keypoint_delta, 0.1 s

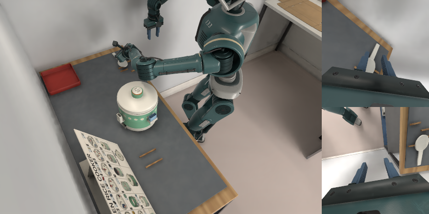R -4 894 1236, 0 100 0, -83 0 -56, 49. L -208 951 1126, -48 61 63, 60 -30 74, 36. Base. Camera 1046, 4 79 61, 100 -5 0

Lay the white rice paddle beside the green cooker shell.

R500500500 L493526525503497504486474514 B500500500
